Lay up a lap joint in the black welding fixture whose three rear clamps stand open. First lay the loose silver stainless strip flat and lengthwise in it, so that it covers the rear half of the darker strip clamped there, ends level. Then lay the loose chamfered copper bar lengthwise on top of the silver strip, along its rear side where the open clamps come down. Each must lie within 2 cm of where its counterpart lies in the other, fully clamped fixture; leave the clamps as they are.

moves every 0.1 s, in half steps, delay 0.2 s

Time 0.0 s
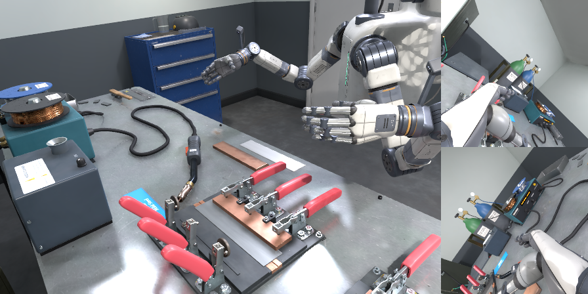C527 R497573553482511402404521520096t515488623i521606624m504606625r487607622l472604602e588600596 L554564411431507572572513568096t515512623i521394624m504394625r487393622l472396602e616613438

hold
Lm500502500
Li498500500m500519499r500511501l500502501
Li496500500m500544485r500542494l502524507
Li495500500m501554462r502563467l506554496
Lm502539457r503548448l507560467
Li498500500m501515471l505536455
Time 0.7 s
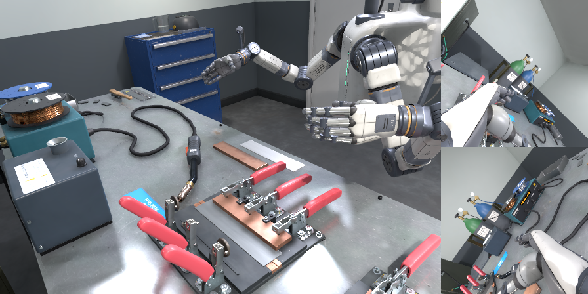C527 R497573553482511402404521520096t515488623i521606624m504606625r487607622l472604602e588600596 L554564411431507572572513568091t515512623i519395624m504419622r487412622l472404606e616613438

Ll501509467
Lm501501494l500499486
Lm501500496r500500498l500499496
R500496500 L500496500r500500496l500499497
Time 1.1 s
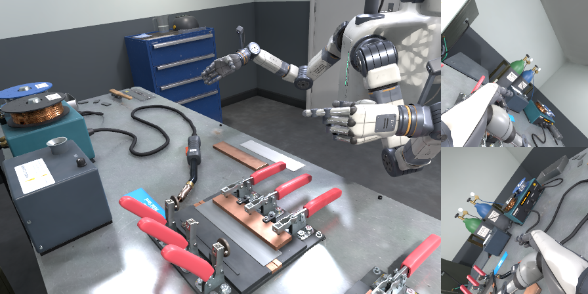C527 R497573553482511402404521520096t515488623i521606624m504606625r487607622l472604602e588600596 L554564411431507572572513568072t515512623i515395624m506456579r490460571l479462565e616613438

R500484500e500484500 L500484500m500500499r500499497e500484500
R500468500e500466500 L500468500r500500498e500466500
R500454500e500456500 L500454500e500456498
R500448500e496454502 L500448500e501454492
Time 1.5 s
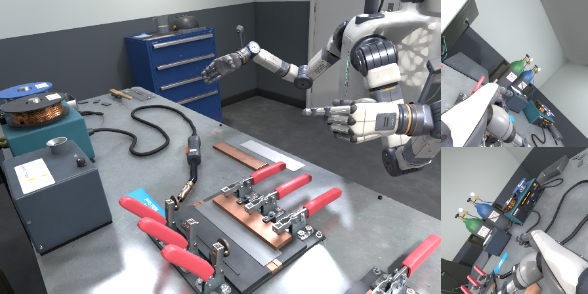C527 R497572553482511402404521520096t515488623i521606624m504606625r487607622l472604602e588598596 L554562411431507572572513568072t515512623i515394624m506456575r490460567l478461560e616612437

R500452500e498456502 L500454500e502458496
R500458500e500458500 L500458500e500460500
R500460500e500460500 L500460500e500460500
R500462500e500462500 L500460500e500460500
